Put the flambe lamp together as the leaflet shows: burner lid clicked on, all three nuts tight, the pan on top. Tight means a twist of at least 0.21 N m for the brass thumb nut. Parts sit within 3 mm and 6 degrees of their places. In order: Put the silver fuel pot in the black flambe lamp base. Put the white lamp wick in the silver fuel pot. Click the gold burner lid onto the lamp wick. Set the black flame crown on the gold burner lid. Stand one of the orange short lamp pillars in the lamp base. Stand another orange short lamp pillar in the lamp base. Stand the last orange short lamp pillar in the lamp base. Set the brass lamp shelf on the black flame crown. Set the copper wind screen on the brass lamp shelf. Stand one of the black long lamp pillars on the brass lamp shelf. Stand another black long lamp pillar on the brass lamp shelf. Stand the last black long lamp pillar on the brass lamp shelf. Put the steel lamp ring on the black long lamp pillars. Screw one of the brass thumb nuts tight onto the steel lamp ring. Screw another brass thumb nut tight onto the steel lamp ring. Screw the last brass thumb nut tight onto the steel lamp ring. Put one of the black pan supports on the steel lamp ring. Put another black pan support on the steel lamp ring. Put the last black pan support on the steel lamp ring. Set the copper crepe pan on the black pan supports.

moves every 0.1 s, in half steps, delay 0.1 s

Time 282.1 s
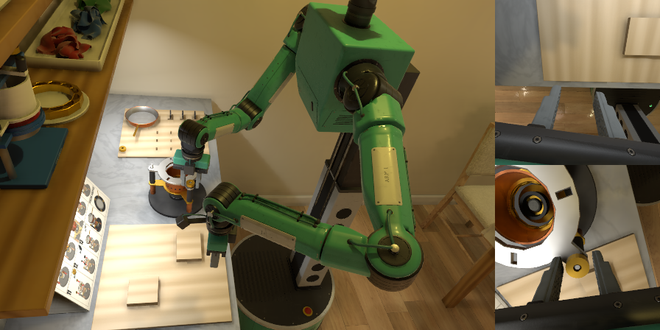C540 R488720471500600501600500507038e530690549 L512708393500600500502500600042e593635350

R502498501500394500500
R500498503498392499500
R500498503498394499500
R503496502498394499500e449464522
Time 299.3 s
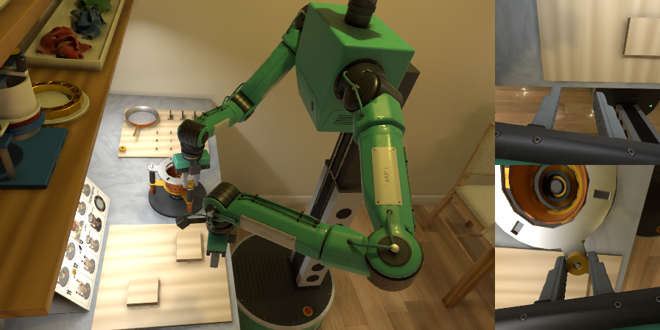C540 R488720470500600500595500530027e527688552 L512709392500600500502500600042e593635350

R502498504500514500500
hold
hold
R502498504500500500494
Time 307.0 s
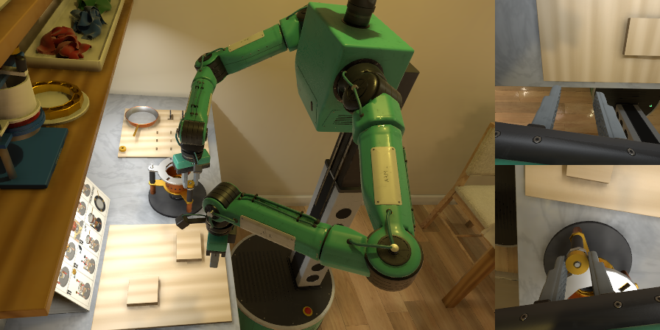C540 R488720470500600499409500458027e495657564 L512708392500600500502500600042e593635350

R503498502500510500500
hold
hold
R503498502500504500500
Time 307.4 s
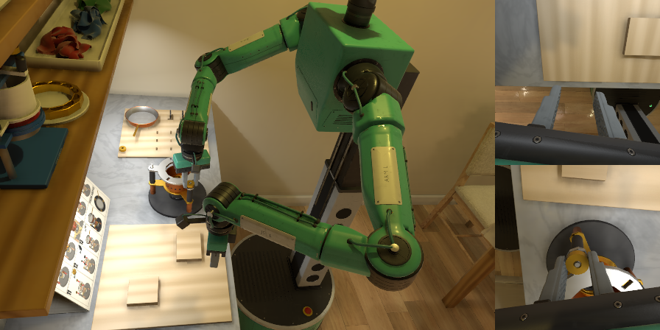C540 R488720470500600499408500461027e495657564 L512708393500600500502500600042e593635350

R503498502500508500500
R503498502500512500500
R503498502500514500500
R503498502500516500500
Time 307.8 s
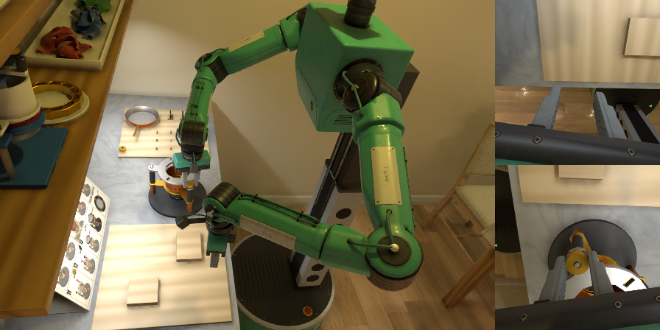C540 R488720470500600500405500468027e495657564 L512708393500600500502500600042e593635350

R503498502500516500500
R502498504500514500500
R502498504500510500500
hold
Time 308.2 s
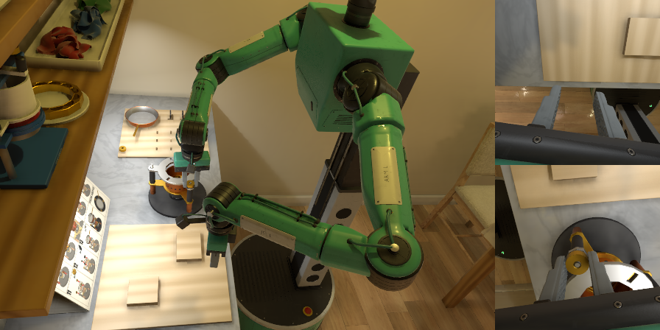C540 R488720470500600500403500477027e496658564 L512708393500600500502500600042e593635350

hold
R503498502500502500517
hold
hold
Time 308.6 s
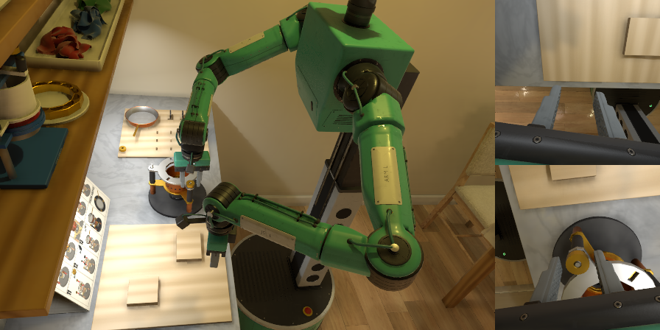C540 R488720470500600500402500478044e496658563 L512708393500600500502500600042e593635350

hold
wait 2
R502490504
R502482504
R498472506498498499500
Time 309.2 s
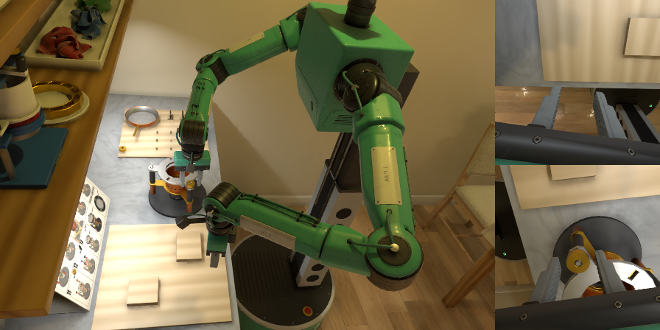C540 R488718471500600500402500478044e495658564 L512708393500600500502500600042e593635350

R490464513
R477464531500492500500
R466472547500484500500
R452486559500478500500
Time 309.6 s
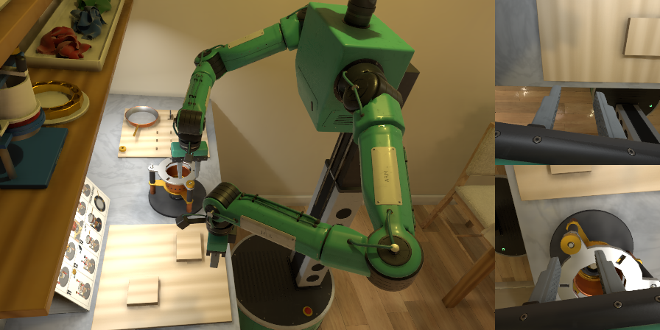C540 R483712476500600499404500472044e493654570 L512708392500600500502500600042e593635350

R444498566500474500500
R442502569500470500500
R443504570500468500500
R443502570500466500500
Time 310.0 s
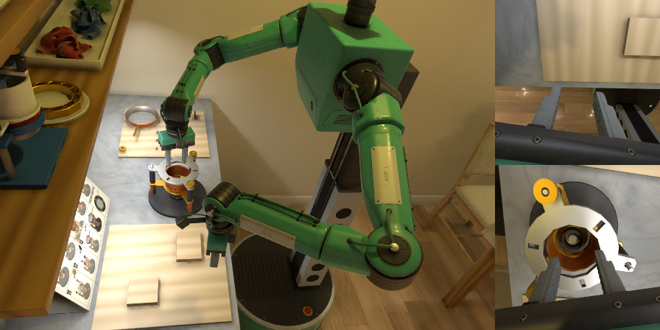C540 R470712491501600500413500451044e491650582 L512708393500600500502500600042e593635350

R443502570500466500500
R446506567500468500500e497476540
R448510564499468502500
R448514561500466503500
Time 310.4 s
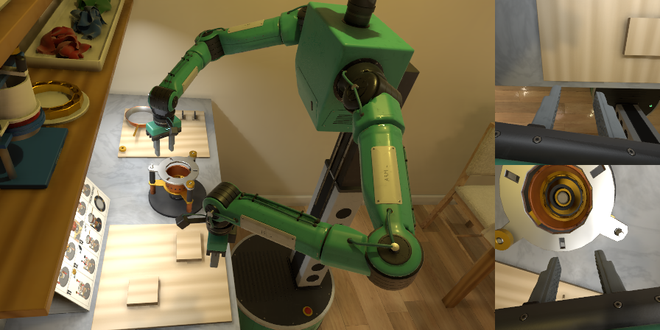C540 R458714505501600499428500431044e491645591 L512708393500600500502500600042e593635350

R450518560502466501500
R452520562500466500500
R452520562500466500500
R449518562500468500500
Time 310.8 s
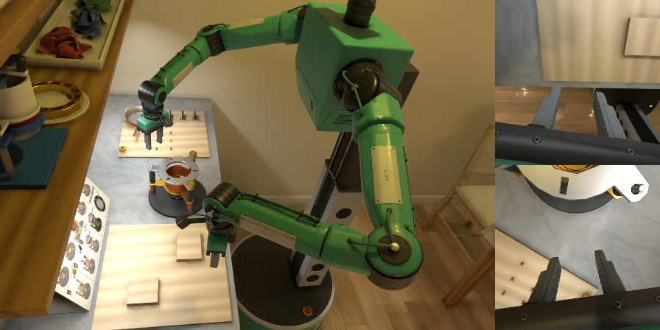C540 R446718518501600500448500414044e492643597 L512708393500600500502500600042e593635350

R442516562499468502500
R436512560499468502500
R431508556500468500500
R429504552500472500500
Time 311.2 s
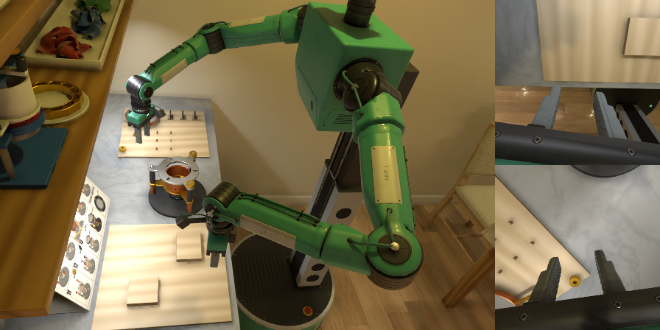C540 R432721531501600500471500404044e492642598 L512708393500600500502500600042e593634350

R426500550499476502500
R430498548500484503500
R439498545502490501500
R453498537
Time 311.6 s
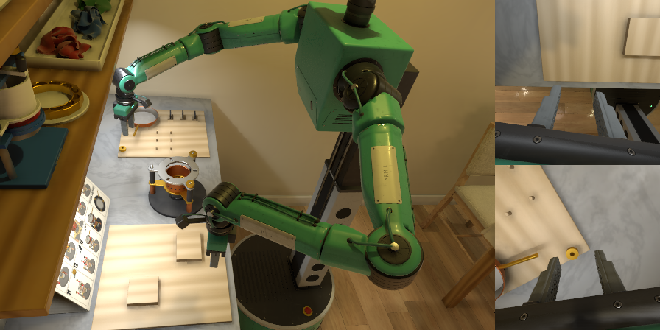C540 R417722541501600500483500401044e490641593 L512708393500600500502500600042e594634350

R464498528
R476498519
R486496512
hold
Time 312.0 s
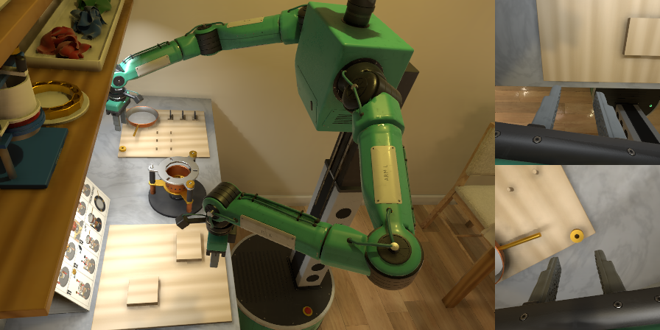C540 R410722545501600500484500401044e489640589 L512708393500600500502500600042e594634350

R500498503
hold
hold
hold
R503506502e496504495 L502506501e496508499
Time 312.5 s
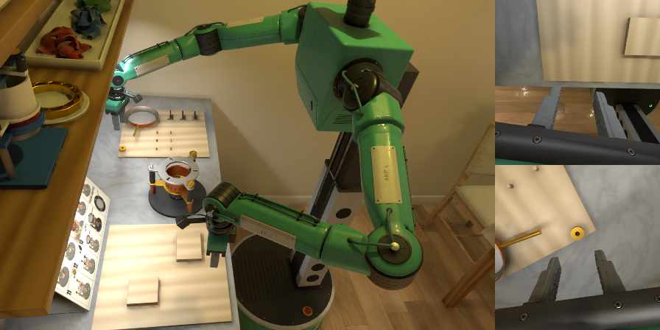C540 R410722545501600500484500401044e489640588 L512709393500600500502500600042e594634350

R503520502e496518495 L502522501e496524499
R502536501e499538492 L500536503e496542502
R502548501e500548487 L502546504e496550502
R503556502e501552486 L502554501e498554503
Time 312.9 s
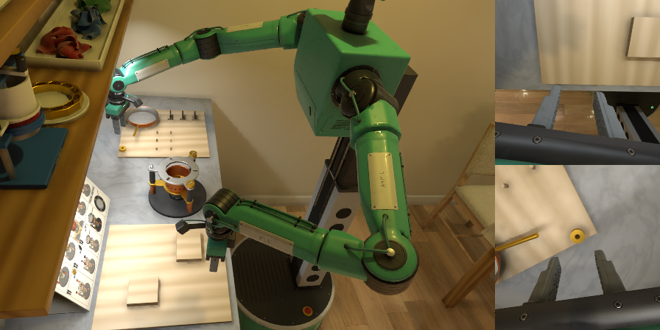C540 R410730545501600500484500401044e488647588 L513716393500600500502500600042e593641350

R503550502e501548488 L502550501e498552503
R503542502e500544490 L503542502e496548502
R503536502e499542492 L503536502e497544500
R503536502e499542492 L502536501e496544502
